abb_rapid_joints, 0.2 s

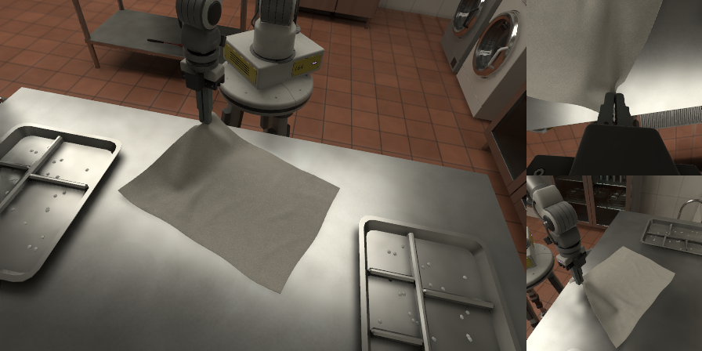R joints 44 20 -16 112 7 49 -5, 250 -365 93, 0 0 -100, -86 -50 0, 2. Torso joints 241. Camera 779 -623 577, -49 43 -76, 57 82 9
MoveAbsJ [44.2,20.0,-16.3,111.8,7.4,48.8,-4.6], vmax, fine, tool0;
g_MoveTo 2.4;
Set_torso [240.7];

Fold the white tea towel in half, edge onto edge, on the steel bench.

MoveAbsJ [37.8,17.9,-16.1,107.6,4.3,55.2,4.3], vmax, fine, tool0;
g_MoveTo 0.0;
